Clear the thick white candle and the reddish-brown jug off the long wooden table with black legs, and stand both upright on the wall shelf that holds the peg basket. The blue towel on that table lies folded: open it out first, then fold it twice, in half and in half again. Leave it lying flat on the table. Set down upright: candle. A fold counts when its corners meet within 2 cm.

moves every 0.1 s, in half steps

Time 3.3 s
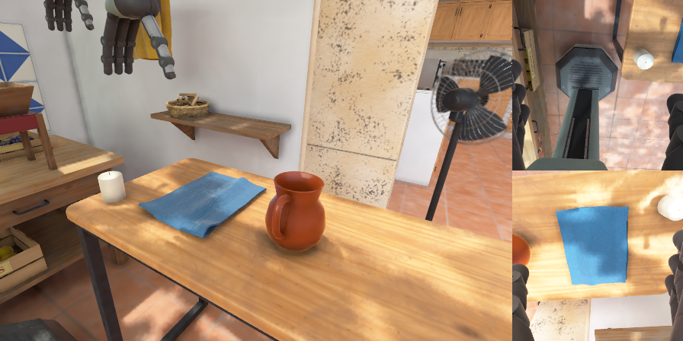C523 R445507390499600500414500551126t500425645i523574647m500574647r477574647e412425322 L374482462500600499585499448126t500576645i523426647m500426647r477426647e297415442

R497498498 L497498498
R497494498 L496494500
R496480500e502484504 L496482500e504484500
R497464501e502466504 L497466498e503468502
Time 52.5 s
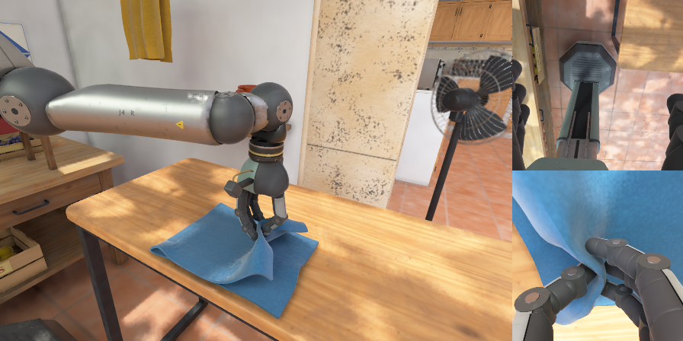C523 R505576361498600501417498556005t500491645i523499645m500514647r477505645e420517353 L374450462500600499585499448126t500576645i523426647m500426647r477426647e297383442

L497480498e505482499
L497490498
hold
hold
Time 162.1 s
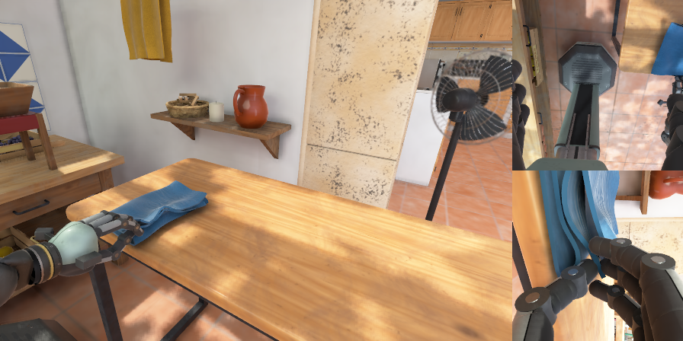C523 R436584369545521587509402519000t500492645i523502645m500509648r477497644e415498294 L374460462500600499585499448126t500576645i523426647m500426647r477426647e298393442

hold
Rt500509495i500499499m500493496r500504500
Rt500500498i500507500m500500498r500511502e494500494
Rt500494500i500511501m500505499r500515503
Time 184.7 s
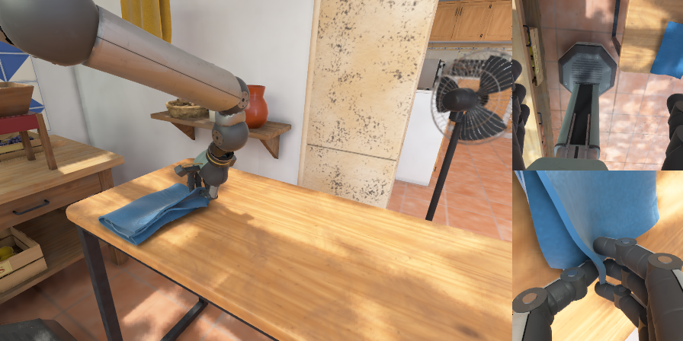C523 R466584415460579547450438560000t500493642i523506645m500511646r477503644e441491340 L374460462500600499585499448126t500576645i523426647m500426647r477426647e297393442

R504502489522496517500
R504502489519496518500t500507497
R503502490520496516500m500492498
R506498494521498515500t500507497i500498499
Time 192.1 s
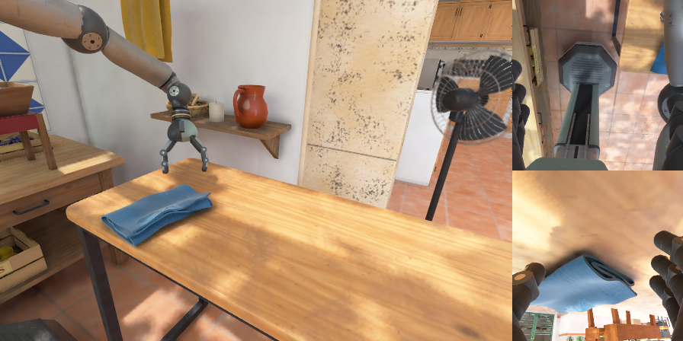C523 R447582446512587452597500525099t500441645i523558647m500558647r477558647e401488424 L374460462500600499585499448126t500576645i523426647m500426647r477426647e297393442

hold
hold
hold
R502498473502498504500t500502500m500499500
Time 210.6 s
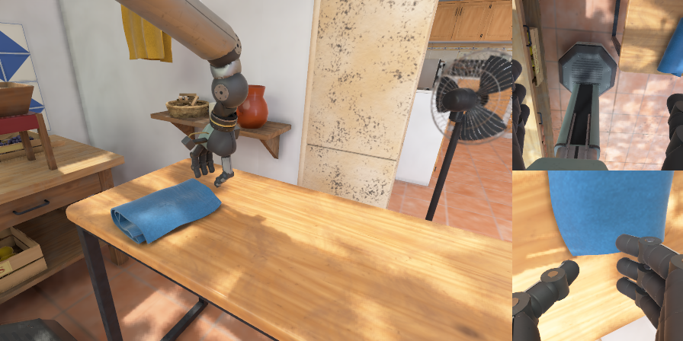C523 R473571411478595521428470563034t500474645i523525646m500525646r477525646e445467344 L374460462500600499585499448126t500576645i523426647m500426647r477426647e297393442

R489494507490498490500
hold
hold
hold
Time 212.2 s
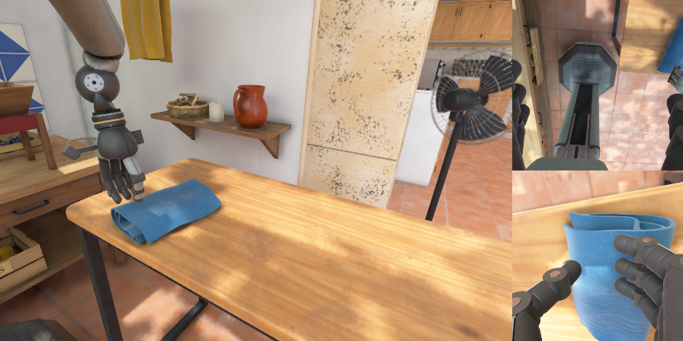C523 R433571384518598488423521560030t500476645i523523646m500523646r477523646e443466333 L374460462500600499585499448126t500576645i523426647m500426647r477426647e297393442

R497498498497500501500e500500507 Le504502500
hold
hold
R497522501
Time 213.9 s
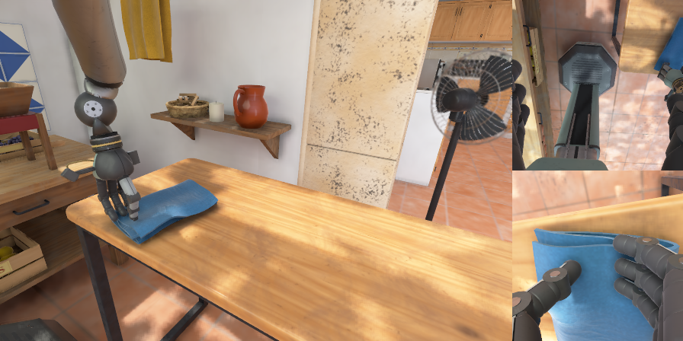C523 R428584385517598487423522560030t500476645i523523646m500523646r477522647e445471343 L374460462500600499585499448126t500576645i523426647m500426647r477426647e297393442

Rr500501500
Rm500499501
hold
R498502499
R497506498
R496508500
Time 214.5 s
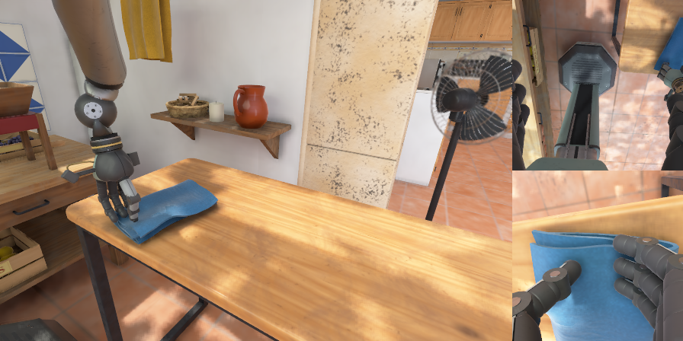C523 R428585385517598487423521560029t500476645i523523646m500522647r477523647e445471344 L374460462500600499585499448126t500576645i523426647m500426647r477426647e297393442

R496508500r500501500
R497498498
R498486496m500501500r500502500
R498476496
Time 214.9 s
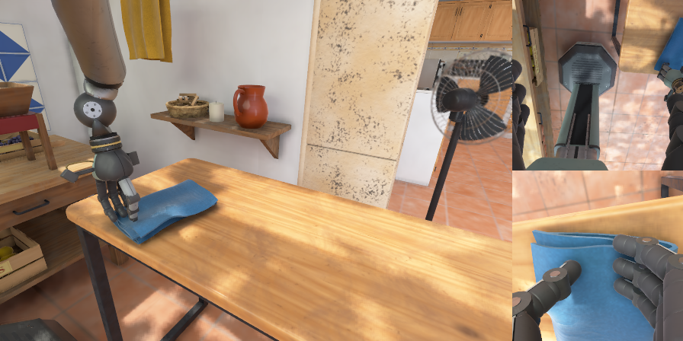C523 R427584385517598487423521560029t500476645i523522646m500522647r477523646e445471343 L374460462500600499585499448126t500576645i523426647m500426647r477426647e297393442

R497472498m500502500r500502500
R501470498
R508466498r500499500
R514460496m500500499r500499500
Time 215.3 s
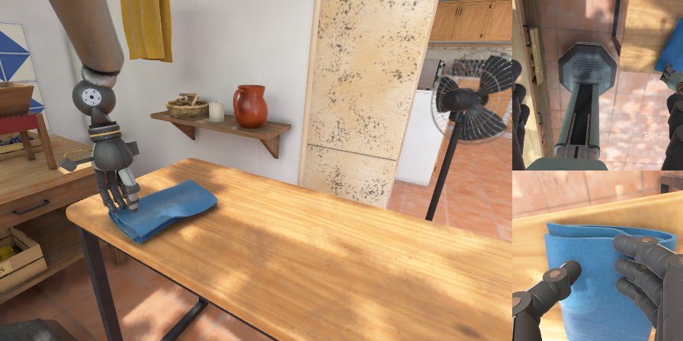C523 R429577385517598487423521560030t500476645i523522646m500524647r477524646e445469340 L374460462500600499585499448126t500576645i523426647m500426647r477426647e297393442

R517456494m500499500e498478476
R515466495e498482483
R505484499e500494493
hold
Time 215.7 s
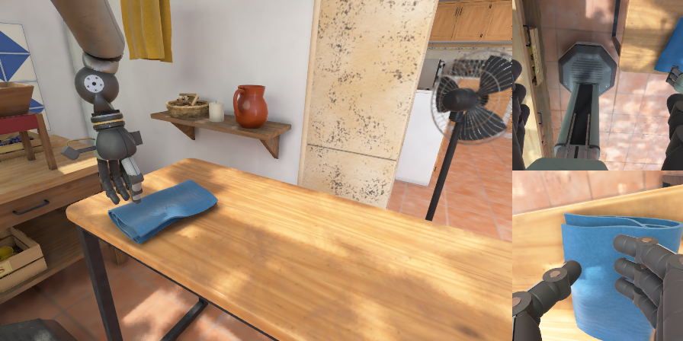C523 R432572384517598487423521560030t500476645i523522646m500523647r477523646e444466336 L374460462500600499585499448126t500576645i523426647m500426647r477426647e297393442

hold
hold
hold
R524498535
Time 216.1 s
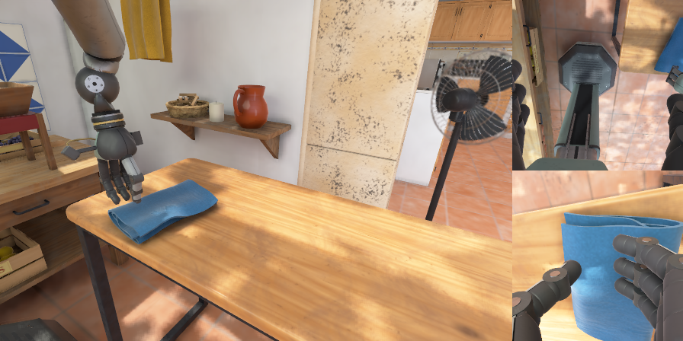C523 R432572385517598487423522560030t500476645i523522646m500523647r477523646e444466336 L374460462500600499585499448126t500576645i523426647m500426647r477426647e297393442

R551498571
R560498588
R560500588e505492579
R559500585e503494578
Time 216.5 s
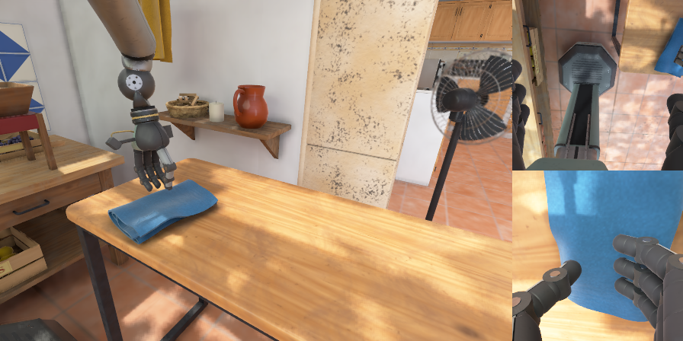C523 R445573404517598487423522560030t500476645i523522646m500523647r477523646e445465350 L375460462500600499585499448126t500576645i523426647m500426647r477426647e297393442

R559498582e499498573
R548506569e498504568
R534516552
R520524530
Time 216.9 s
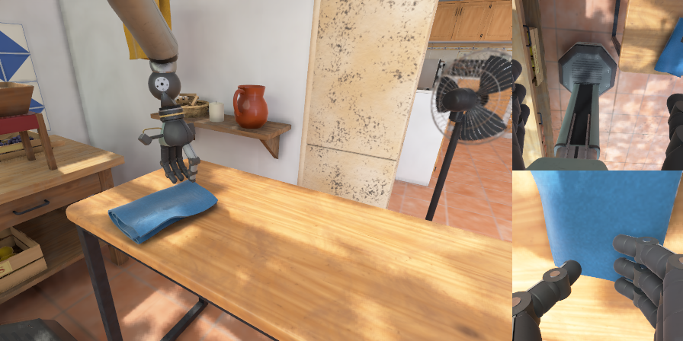C523 R455576418517598487423521560030t500476645i523522646m500523647r477523646e444465365 L374460462500600499585499448126t500576645i523426647m500426647r477426647e297393442

R506530513
R500532504
R496532502
R495524504
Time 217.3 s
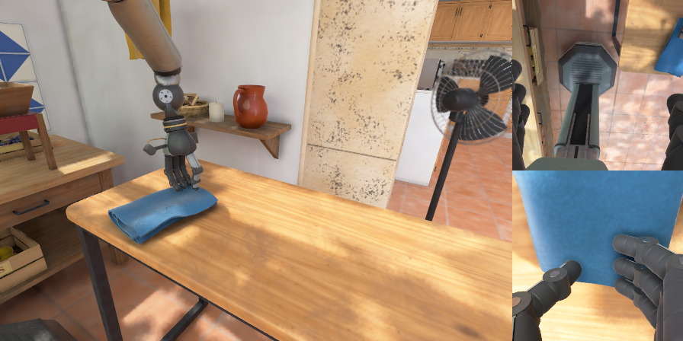C523 R455583419517598487423522560030t500476645i523522646m500523647r477523646e444469369 L374460462500600499585499448126t500576645i523426647m500426647r477426647e297393442

R494514506
R494506506
R494506506
R495504504m500501500
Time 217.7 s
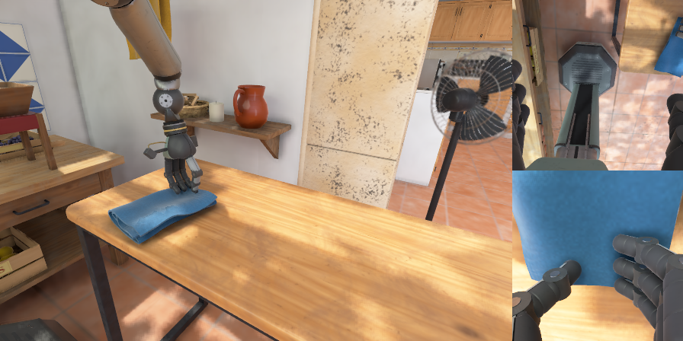C523 R455585420517598487423522560029t500476645i523522646m500522647r477523646e443471371 L374460462500600499585499448126t500576645i523426647m500426647r477426647e297393442

hold
Ri500501500
Rm500502500
hold
R497500501r500501501
R496502502i500501501m500503500
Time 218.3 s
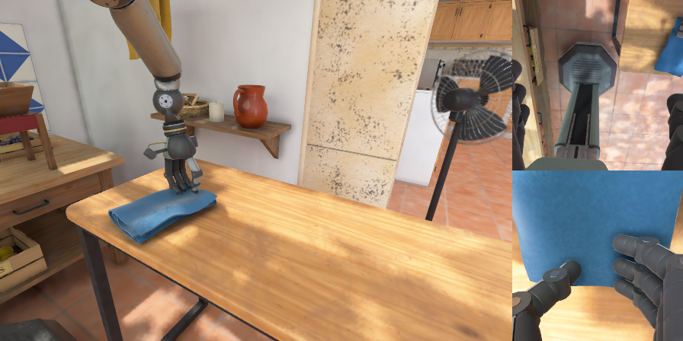C523 R455585421517598487423522560029t500476645i523522646m500522646r477523647e443471371 L374460462500600499585499448126t500576645i523426647m500426647r477426647e297393442

R496504502
hold
R497490501i500502500m500503501
R498476499r500502500
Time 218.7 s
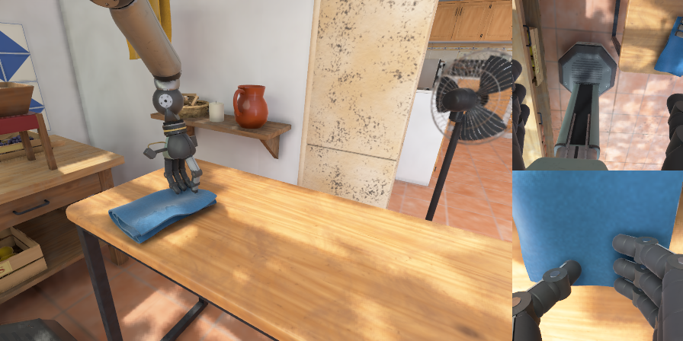C523 R455584421517598487423521560030t500476645i523523647m500523646r477523647e443471371 L374460462500600499585499448126t500576645i523426647m500426647r477426647e297393442

R498468499
R500466496i500501500m500502501r500501500
R506462485i500499500m500499500r500499500
R514458471r500499500e506476469
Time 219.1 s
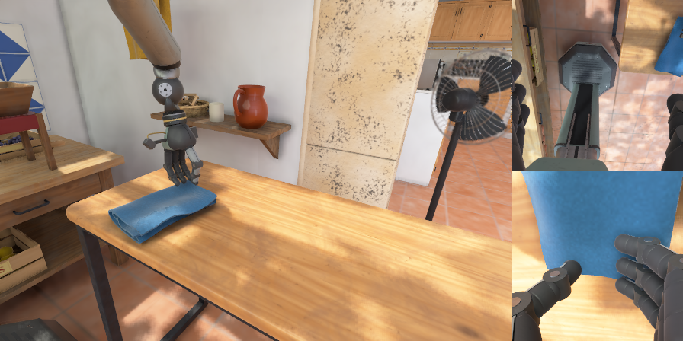C523 R456577419517598487423522560031t500476645i523524647m500525647r477523647e444468368 L374460462500600499585499448126t500576645i523426647m500426647r477426647e297393442

R519456463e507474460
R520458461
R511474474
hold
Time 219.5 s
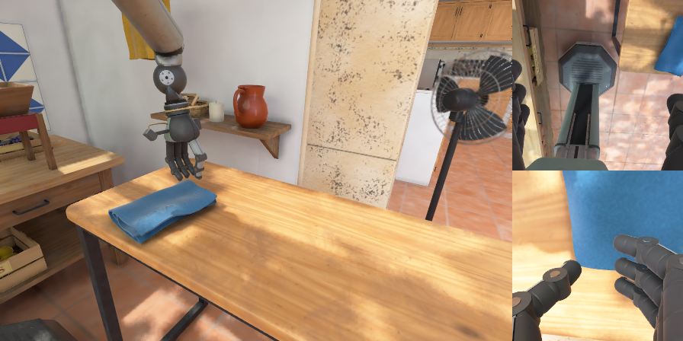C523 R460571413517598487423521560030t500476645i523523647m500524647r477523647e445463359 L374460461500600499585499448126t500576645i523426647m500426647r477426647e297393442

hold
hold
R479506520
R462516538
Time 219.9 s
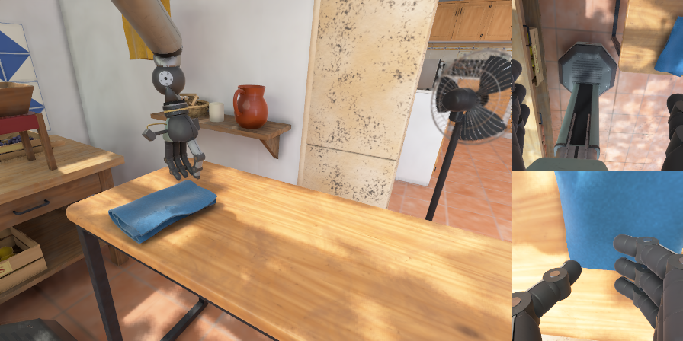C523 R457572416517598487423521560030t500476645i523523647m500523647r477523647e445464361 L374460462500600499585499448126t500576645i523426647m500426647r477426647e297393442

R457520547
R462522542
R474526524
R488528509
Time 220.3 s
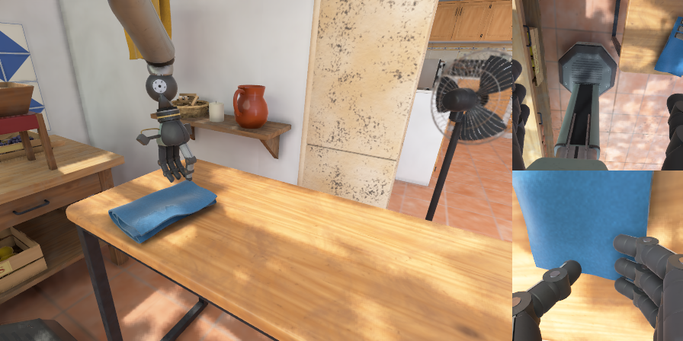C523 R451578423517598487423522560030t500476645i523523647m500523647r477523647e443467371 L374460462500600499585499448126t500576645i523426647m500426647r477426647e297393442

R496530500
R497530501
R497526501e495510516
R497520501
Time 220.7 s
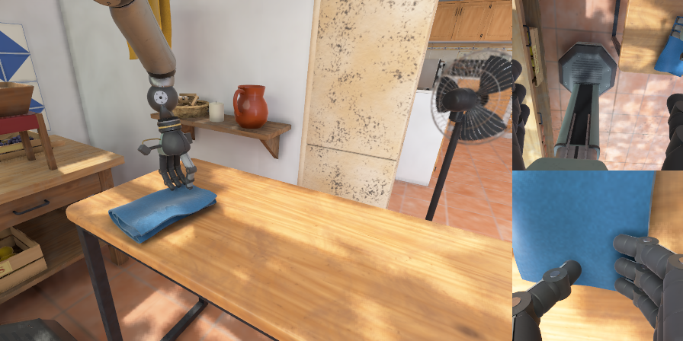C523 R450584423517598487423522560030t500476645i523523647m500523647r477523647e443470373 L374460462500600499585499448126t500576645i523426647m500426647r477426647e297393442

R497516501
R497512498
R498488496
R497466494
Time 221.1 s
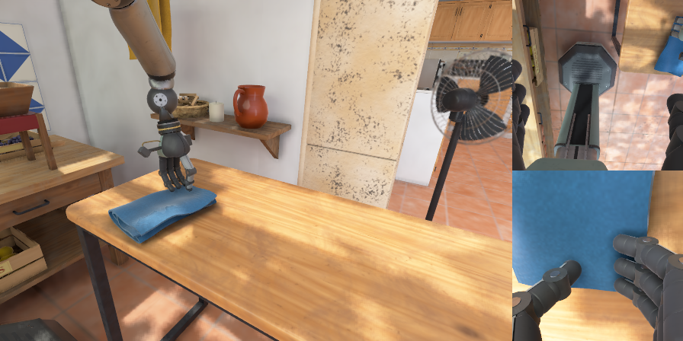C523 R450585423517598487423521560030t500476645i523523646m500523646r477522647e442471374 L374460462500600499585499448126t500576645i523426647m500426647r477426647e297392442

R493458492
R486458485
R471466467
R454478448
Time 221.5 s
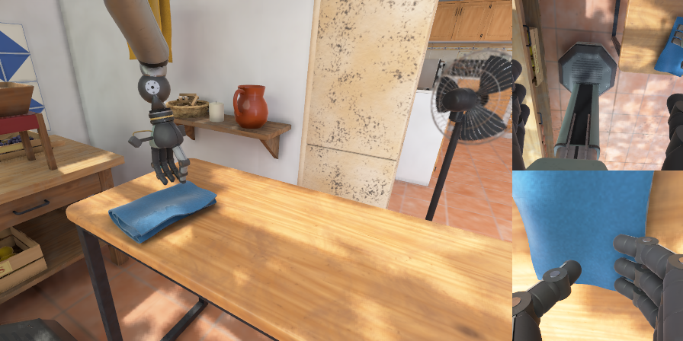C523 R446577418517598487423522560030t500476645i523523647m500523647r477523647e444467368 L374460462500600499585499448126t500576645i523426647m500426647r477426647e297392442

R447486437
R448488438e506492457
R467492460
hold
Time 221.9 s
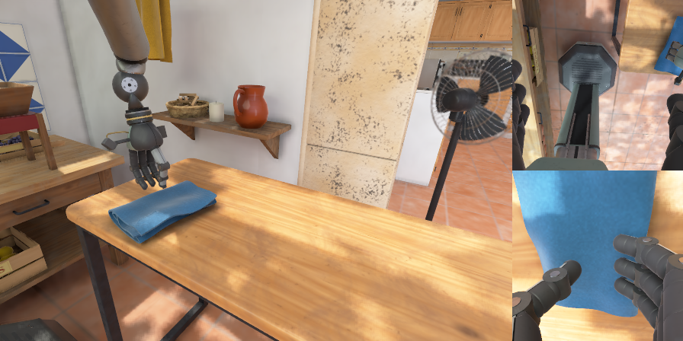C523 R438575407517598487423522560030t500476645i523523647m500523647r477523647e445465358 L374460461500600499585499448126t500576645i523426647m500426647r477426647e297393442

hold
R497500501
R499498497502502501500t500498500i500502500m500501500r500502500
R514496496507512508500t500495500i500505500m500505500r500505500
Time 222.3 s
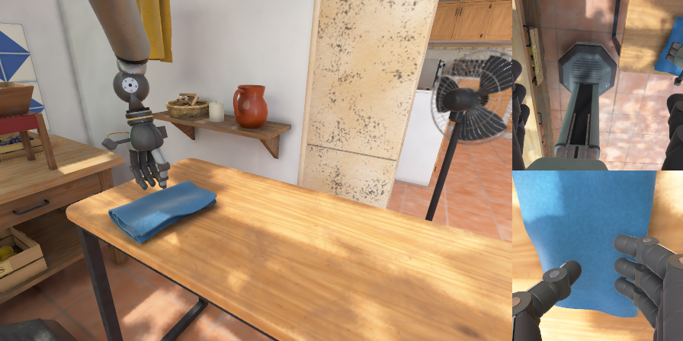C523 R438575407516598488424520561031t500475645i523523647m500523647r477523647e445465358 L374460462500600499585499448126t500576645i523426647m500426647r477426647e297393442

R528494495512522516500
R535492492514526520500
R536492493516526521500
R535494495516526521500
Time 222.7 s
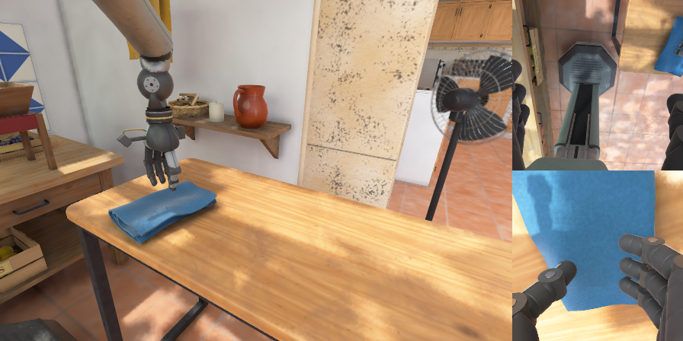C523 R446574406499600496435502576039t500471645i523528647m500528647r477527647e445466346 L375460462500600499585499448126t500576645i523426647m500426647r477426647e297393442

R534494494516528521500
R534492494516528521500
R534492494516526521500
R534494494516526521500
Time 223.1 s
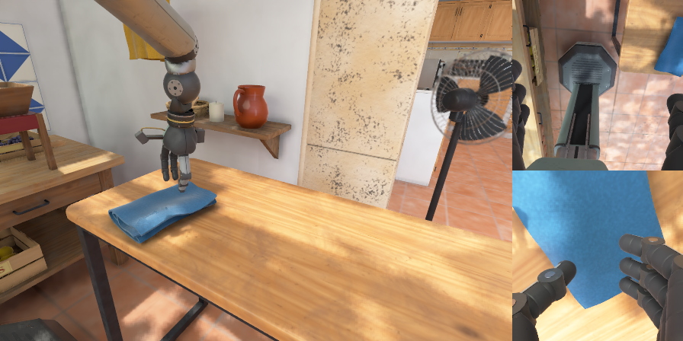C523 R454573406484598509453484587040t500471645i523528647m500528647r477528647e444467338 L374460462500600499585499448126t500576645i523426647m500426647r477426647e297393442

R534494494516526521500
R534494494516528521500
R534494494516528521500
R535494492515526522500
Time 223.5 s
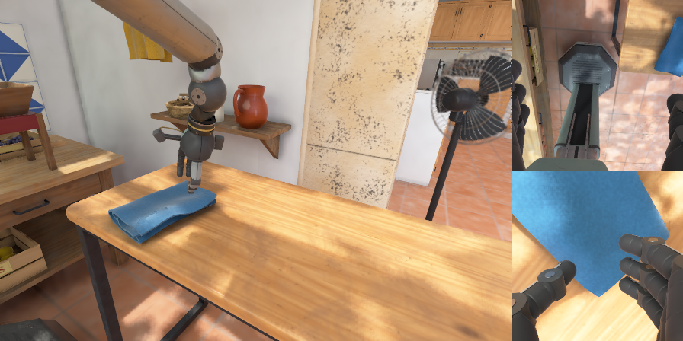C523 R461572405472593524475468592040t500471645i523528647m500528647r477528647e443468333 L374460462500600499585499448126t500576645i523426647m500426647r477426647e297393442

R532494493514526520500
R534494494514528520500
R532494493516526521500
R531496495516526521500
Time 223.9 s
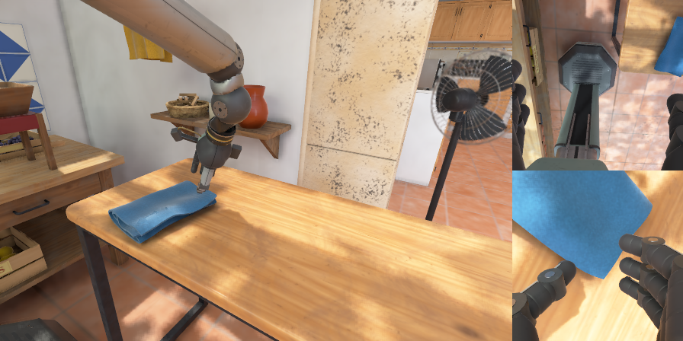C523 R469571404464584541500456590040t500471645i523528647m500528647r477528647e443470332 L374460462500600499585499448126t500576645i523426647m500426647r477426647e297393442

R528500495516528521500
R527504497516528521500
R526506499514528520500
R522510501514526520500
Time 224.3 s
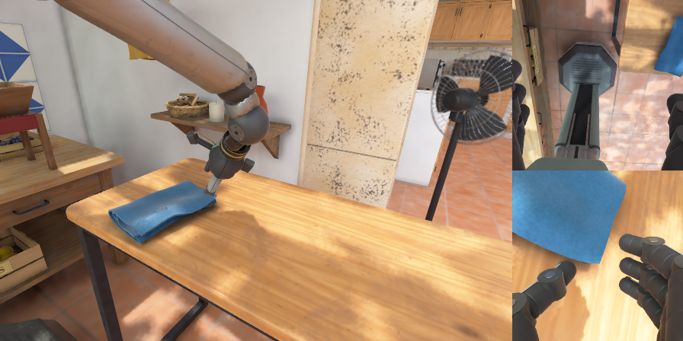C523 R475572405461573556525449583040t500471645i523528647m500528647r477528647e443474332 L374460462500600499585499448126t500576645i523426647m500426647r477426647e297393442

R520516505517526519500
R518522506517528519500
R515524506516528521500
R514528508516528521500
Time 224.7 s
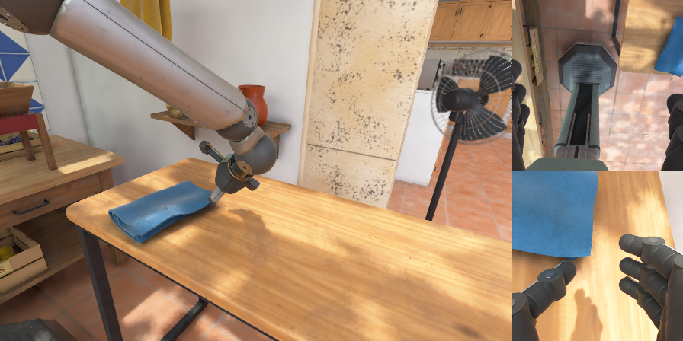C523 R480577407463559572549447569040t500471645i523528647m500528647r477528647e441483331 L374460462500600499585499448126t500576645i523426647m500426647r477426647e297393442

R513532510516528521500
R510532510516528521500
R508530509515526518500
R502520504510516510500
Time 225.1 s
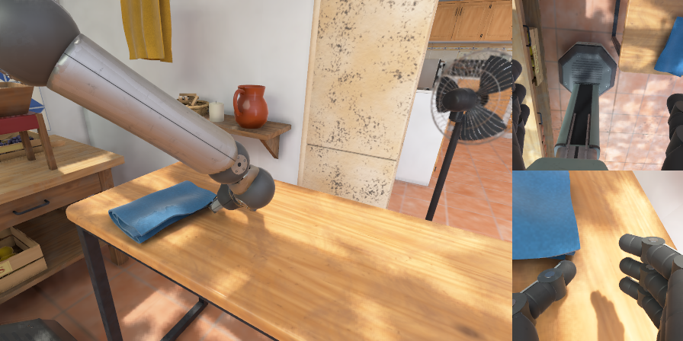C523 R483584409470547583568449553040t500471645i523528647m500528647r477528647e437496333 L374460462500600499585499448126t500576645i523426647m500426647r477426647e297393442

hold
R497496501500502500500
hold
hold
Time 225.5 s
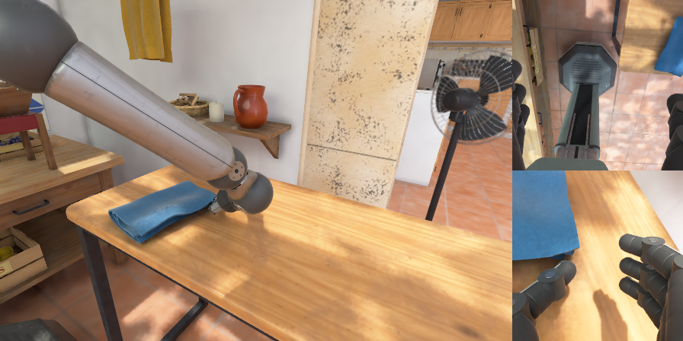C523 R483584409471546584569449552040t500471645i523528647m500528647r477528647e436498332 L374460462500600499585499448126t500576645i523426647m500426647r477426647e297393442

R495500509
R492502521
R489502526
R489502524
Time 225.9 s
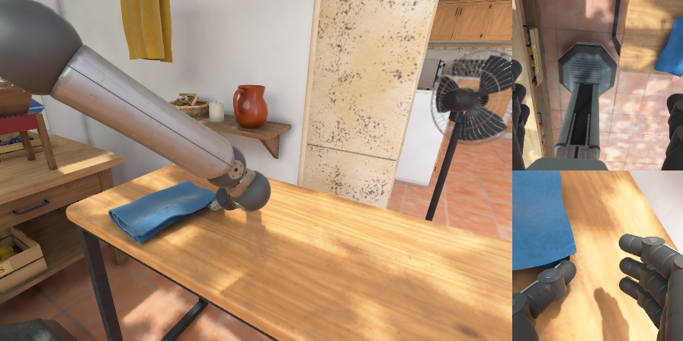C523 R482585413471546584569449552040t500471645i523528647m500528647r477528647e437499334 L374460462500600499585499448126t500576645i523426647m500426647r477426647e297393442

R490500517
R489496515
R490492510
R488488505
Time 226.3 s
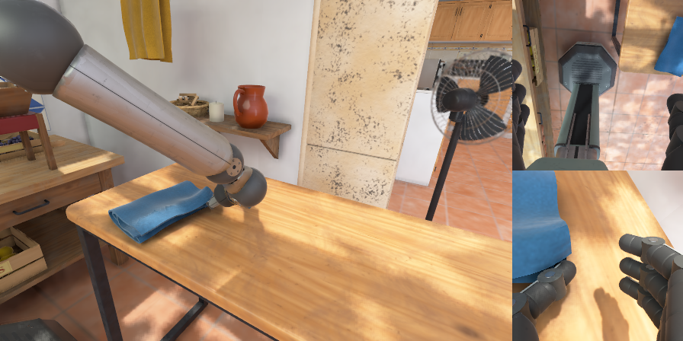C523 R480584416471546584569449552040t500471645i523528647m500528647r477528647e437499334 L374460462500600499585499448126t500576645i523426647m500426647r477426647e297393442

R487486499
R487486499
R485486498
R486486496
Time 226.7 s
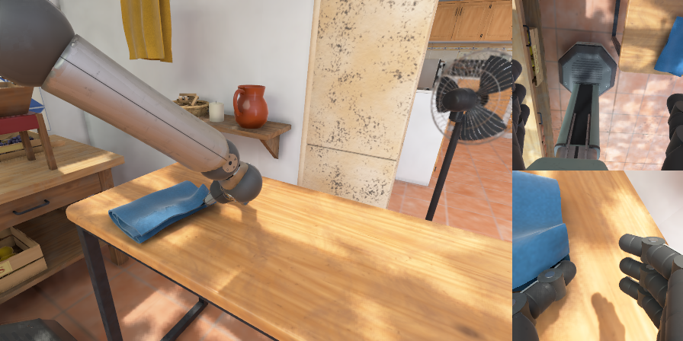C523 R478582416471546584569449552040t500471645i523528647m500528647r477528647e437496331 L374460462500600499585499448126t500576645i523426647m500426647r477426647e297393442

R490490497
hold
hold
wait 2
R505498491
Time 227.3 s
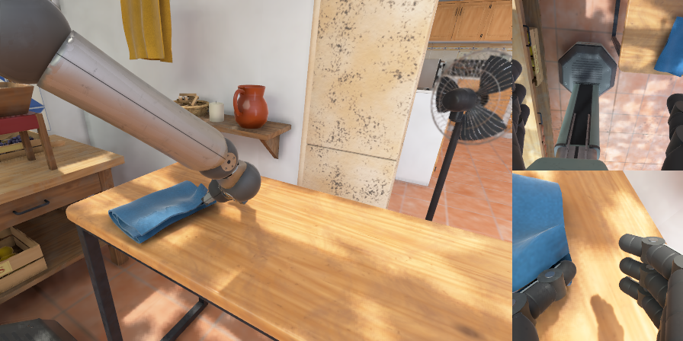C523 R477581416471546584569449552040t500471645i523528647m500528647r477528647e437495329 L374460462500600499585499448126t500576645i523426647m500426647r477426647e297393442

R512498484
R515498481
R517498482
R520498482
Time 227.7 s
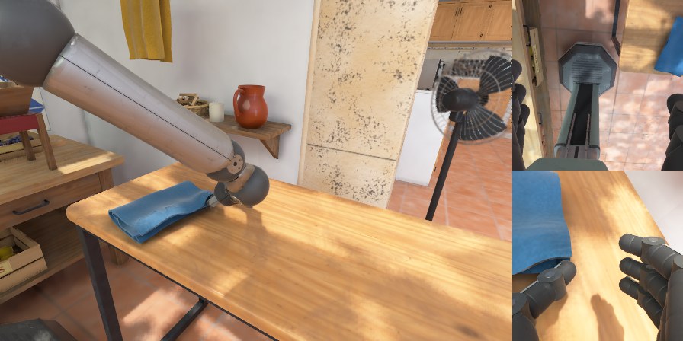C523 R481582412471546584569449552040t500471645i523528647m500528647r477528647e437496331 L374460462500600499585499448126t500576645i523426647m500426647r477426647e297393442

R516498484
R508496491
R500496496
hold
hold
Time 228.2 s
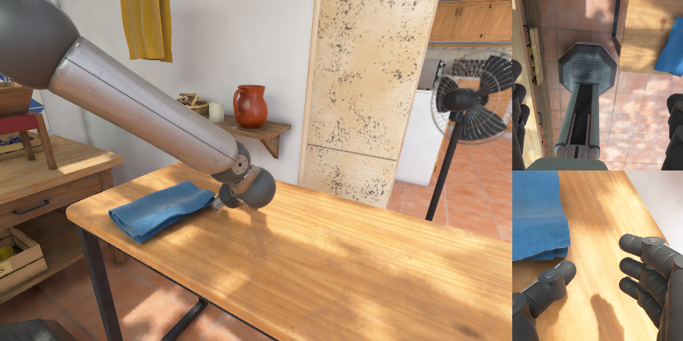C523 R484582410471546584569449552040t500471645i523528647m500528647r477528647e437497333 L374460462500600499585499448126t500576645i523426647m500426647r477426647e297393442

R504470505
R514442512
R517430514
R514436515
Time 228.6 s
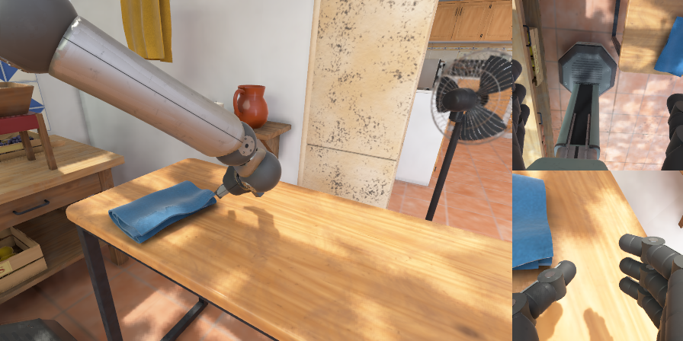C523 R487573412471546584569449552040t500471645i523528647m500528647r477528647e439491331 L374460462500600499585499448126t500576645i523426647m500426647r477426647e297393442

R507460508
R501484503
hold
hold
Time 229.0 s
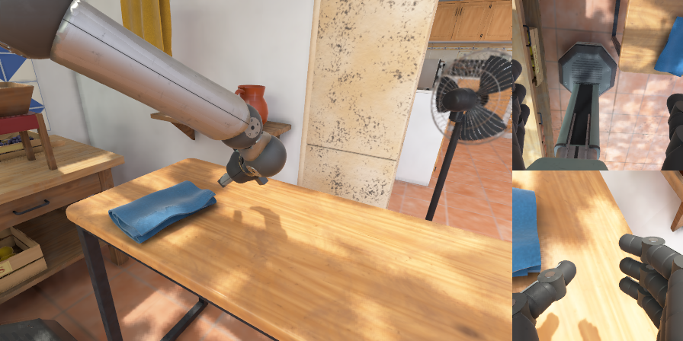C523 R488568414471546584569449552040t500471645i523528647m500528647r477528647e439489331 L374460462500600499585499448126t500576645i523426647m500426647r477426647e297393442

R488506497497490489500
R477514496496480479500
R472518496493476475500
R472520496492476477500
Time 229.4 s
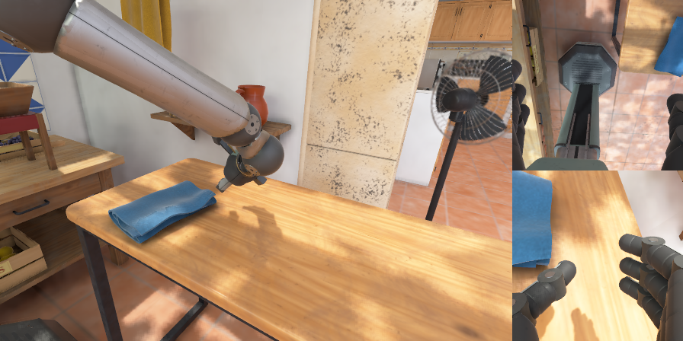C523 R485571413467552579556443561040t500471645i523528647m500528647r477528647e440487332 L374460462500600499585499448126t500576645i523426647m500426647r477426647e297393442

R475518495492476477500
R475520495493474475500
R473520494493474475500e509480517
R473518494492476477500
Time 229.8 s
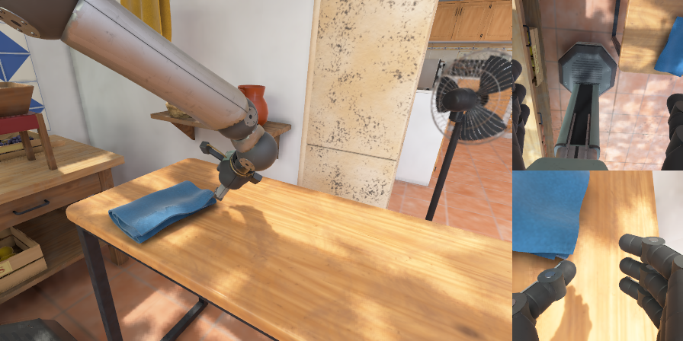C523 R481576412464560571536439570040t500471645i523528647m500528647r477528647e442483335 L374460462500600499585499448126t500576645i523426647m500426647r477426647e297393442

R473518494492476477500
R472520496494476478500
R477514503496484486500
R482510508497494494500
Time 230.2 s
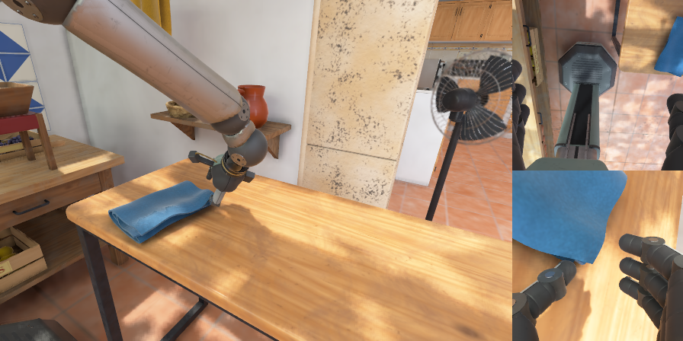C523 R475581411463569562512438577040t500471645i523528647m500528647r477528647e443480336 L374460462500600499585499448126t500576645i523426647m500426647r477426647e297393442

R482510508
R483508509
R489508507
R494508506
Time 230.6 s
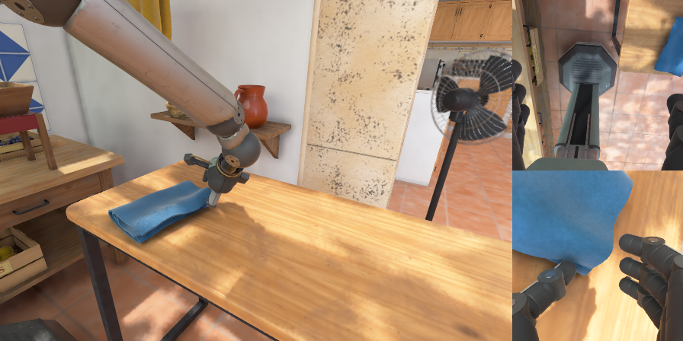C523 R472583413463570561511438578040t500471645i523528647m500528647r477528647e443481336 L374460462500600499585499448126t500576645i523426647m500426647r477426647e297393442

R500504504
R503500506
R502496508
R502496508
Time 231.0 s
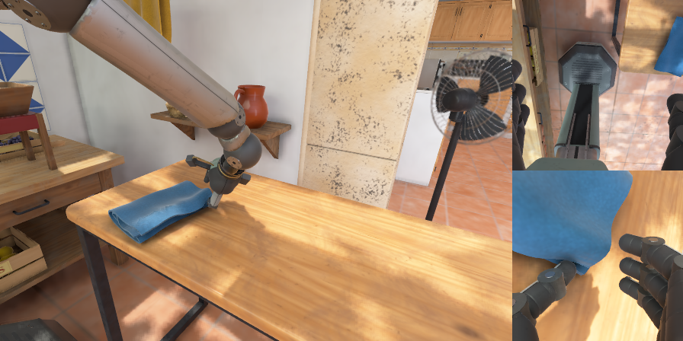C523 R473584415463570561511438578040t500471645i523528647m500528647r477528647e443482338 L374460462500600499585499448126t500576645i523426647m500426647r477426647e297393442

hold
hold
hold
R499492497
